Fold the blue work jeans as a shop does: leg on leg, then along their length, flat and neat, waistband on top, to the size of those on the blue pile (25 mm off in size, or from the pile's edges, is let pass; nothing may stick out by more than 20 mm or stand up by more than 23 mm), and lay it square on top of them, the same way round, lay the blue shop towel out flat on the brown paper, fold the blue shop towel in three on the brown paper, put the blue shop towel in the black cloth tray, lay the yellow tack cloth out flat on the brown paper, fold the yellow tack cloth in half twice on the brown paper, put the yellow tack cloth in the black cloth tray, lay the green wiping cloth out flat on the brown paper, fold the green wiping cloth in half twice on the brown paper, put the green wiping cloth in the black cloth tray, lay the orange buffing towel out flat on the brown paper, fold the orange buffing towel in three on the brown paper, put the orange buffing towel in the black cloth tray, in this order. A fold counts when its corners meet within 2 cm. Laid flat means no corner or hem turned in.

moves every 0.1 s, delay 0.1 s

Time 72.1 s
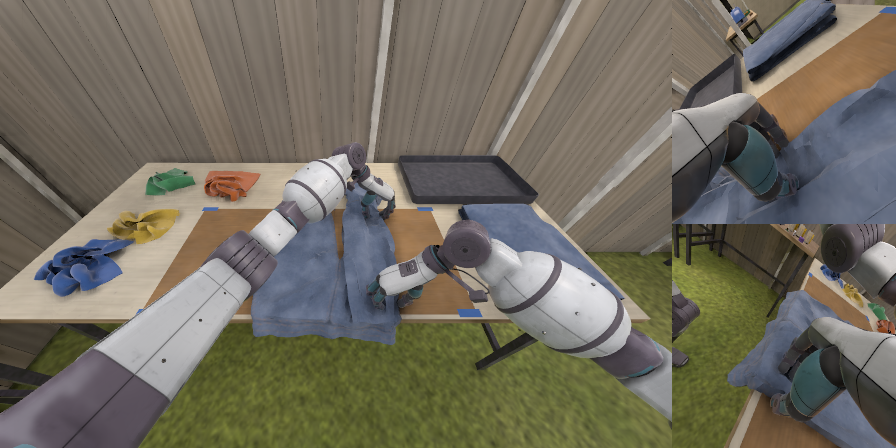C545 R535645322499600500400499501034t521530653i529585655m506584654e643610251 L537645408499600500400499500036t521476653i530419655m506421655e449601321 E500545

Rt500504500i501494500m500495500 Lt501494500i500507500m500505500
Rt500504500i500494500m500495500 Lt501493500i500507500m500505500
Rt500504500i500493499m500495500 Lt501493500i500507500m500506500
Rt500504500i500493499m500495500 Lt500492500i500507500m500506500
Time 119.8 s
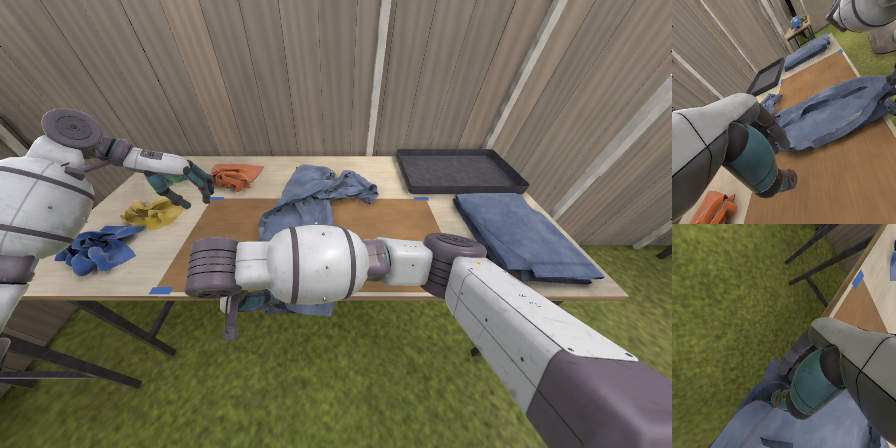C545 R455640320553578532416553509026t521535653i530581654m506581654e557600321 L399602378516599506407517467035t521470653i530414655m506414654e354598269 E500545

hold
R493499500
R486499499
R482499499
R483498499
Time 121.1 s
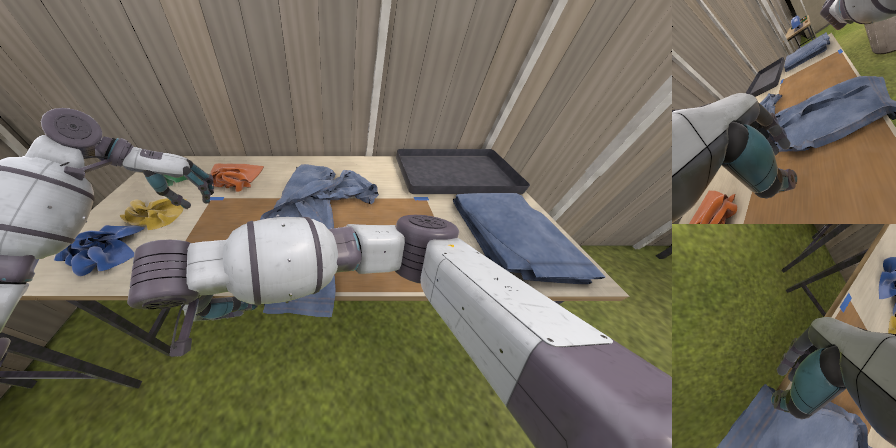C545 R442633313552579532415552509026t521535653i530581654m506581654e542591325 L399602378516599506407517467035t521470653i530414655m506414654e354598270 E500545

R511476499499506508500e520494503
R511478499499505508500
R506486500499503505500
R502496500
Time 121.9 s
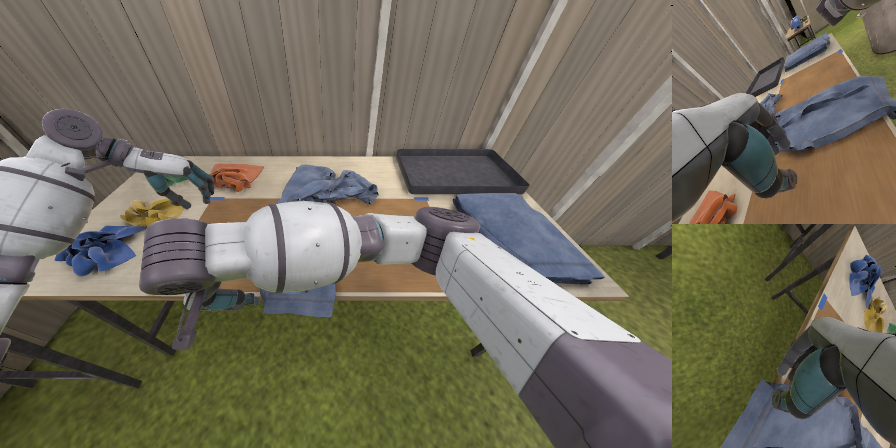C545 R445624312545585527411542516026t521535653i530581654m506581654e551588327 L399602378516599506407517467035t521470653i530414655m506414654e354598269 E500545

R517493505499505505500
R533486510498511510500
R541484512498512512500
R540484511498512512500
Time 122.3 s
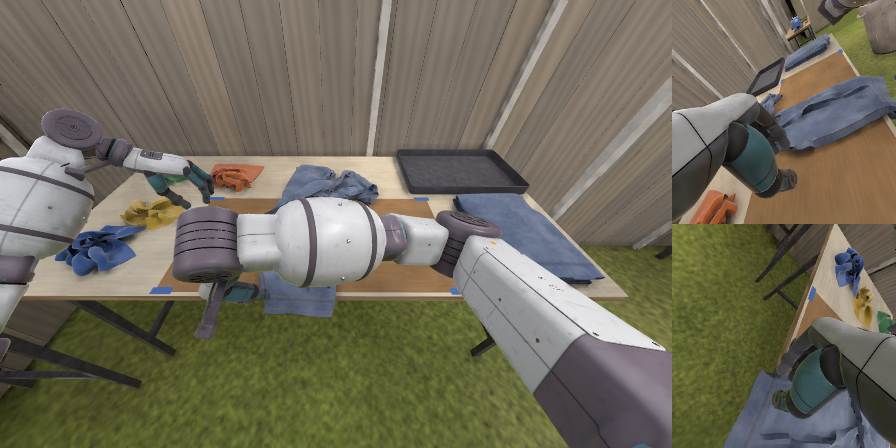C545 R454620315539590521409534524026t521535653i530581654m506581654e561589326 L399602378516598506407517467035t521470653i530414655m506414654e354598269 E500545

R539483511498512512500e555505487
R538483511497512511500
R538484512497512511500
R539485512498513511500
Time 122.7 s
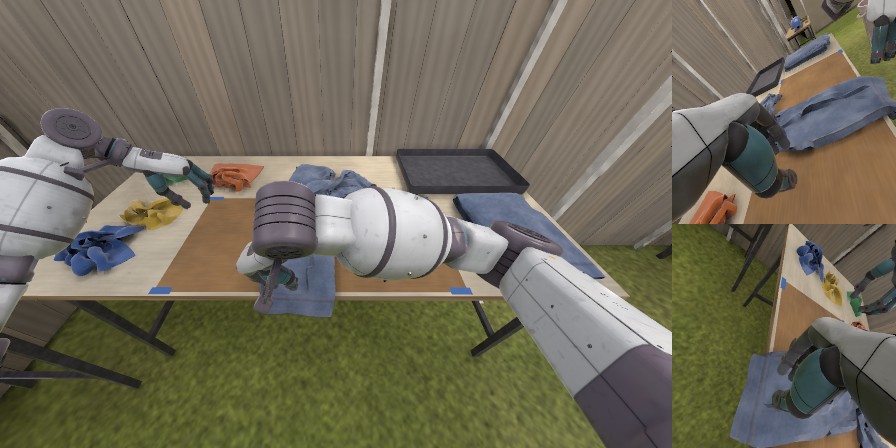C545 R470612319525596512410518539026t521535653i530581654m506581654e585592320 L399602378516599506407517467035t521470653i530414655m506414654e354598269 E500545

R539488512498514510500
R538490511498514508500
R538492511498515507500e543497475 L500500500
R538493510499516506500
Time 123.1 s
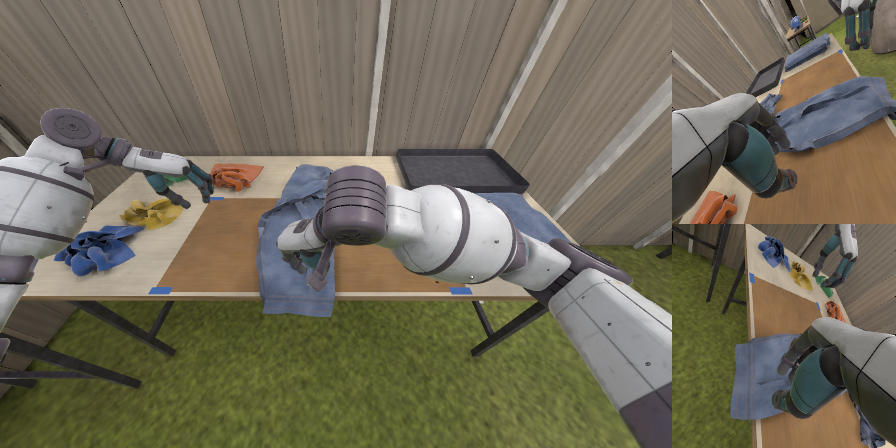C545 R486607324512599506418506557026t521535653i530581654m506581654e606594309 L399602378516599506407517467035t521470653i530414655m506414654e353598269 E500545

R539494510499516505500
R539495509498516505500
R539494509498516505500
R536494509499514505500
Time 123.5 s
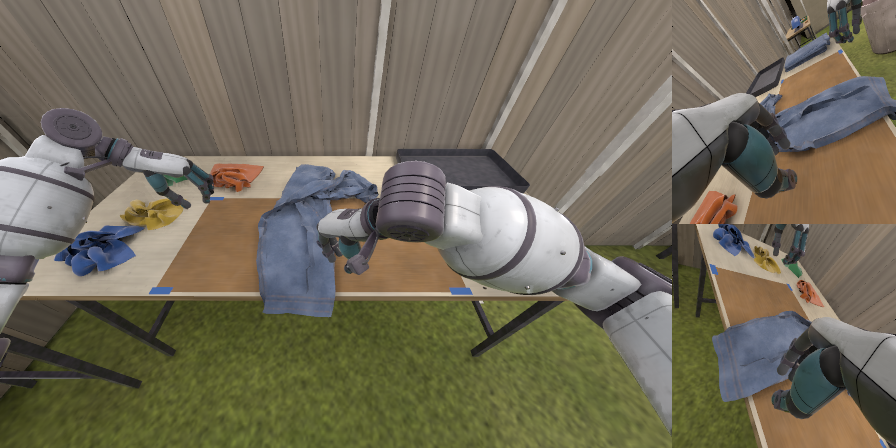C545 R503605328504600501434501575026t521535653i530581654m506581654e623592297 L399602378516599506407517467035t521470653i530414655m506414654e353598269 E500545

R522496506499509503500
hold
R500501500
R499501500
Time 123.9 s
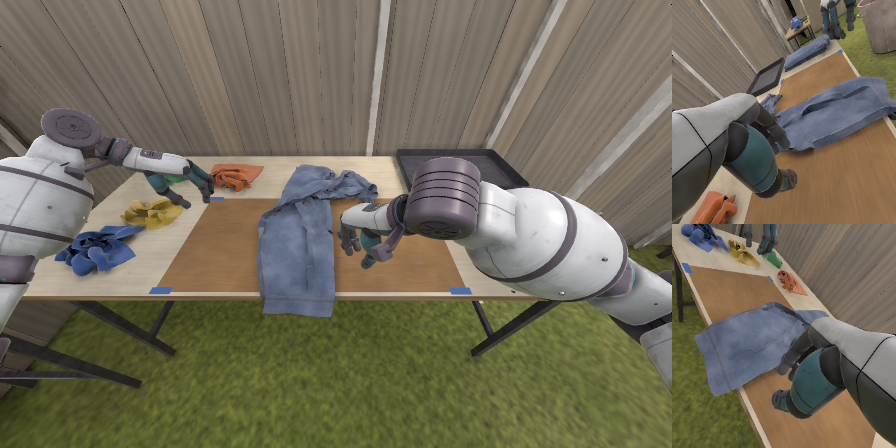C545 R511603330499600500443500582026t521535653i530581654m506581654e632591289 L399602378516599506407517467035t521470653i530414655m506414654e353598270 E500545

hold
B495504500
B486511500
B476519500
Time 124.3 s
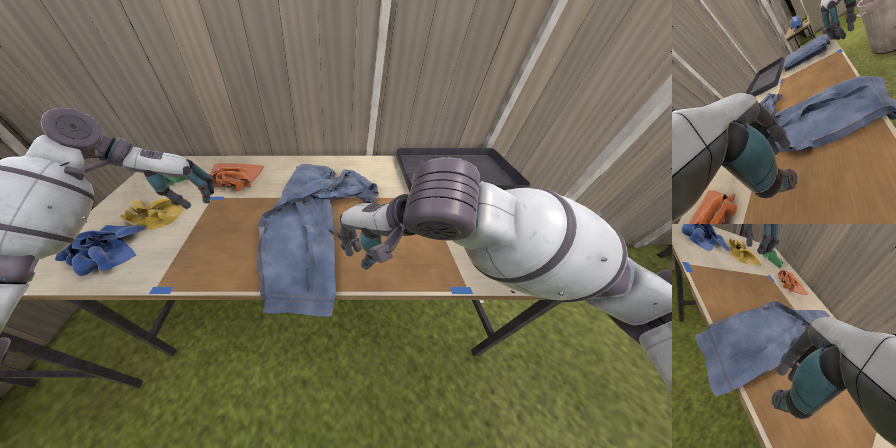C545 R511604329500600500443500582026t521535653i530581654m506581654e632591288 L399602377516599505407517467035t521470653i530414655m506414654e353598269 E500545

B468525500
B462529501
B459531501
B459532500
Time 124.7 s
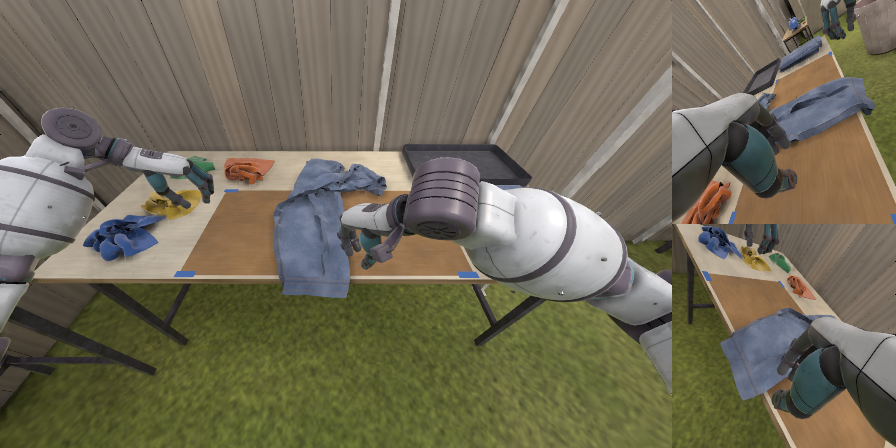C545 R511603329500600500443500582026t521535653i530581654m506581654e634591291 L399602378516599506407517467035t521470653i530414655m506414654e356598272 E500545

B462530500
B467525500
B475519500
B484512500
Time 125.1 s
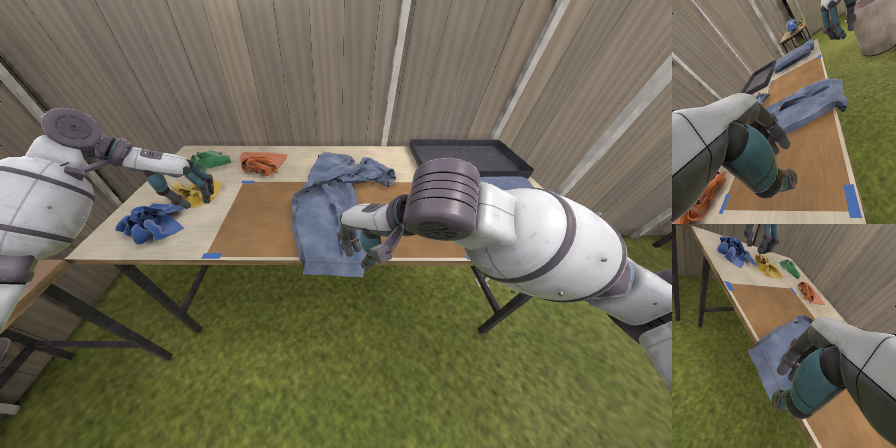C545 R511603330500600500443500582026t521535653i530581654m506581654e634591291 L399602378516598506407517467035t521470653i530414655m506414654e355598272 E500545

B494505500
hold
hold
hold
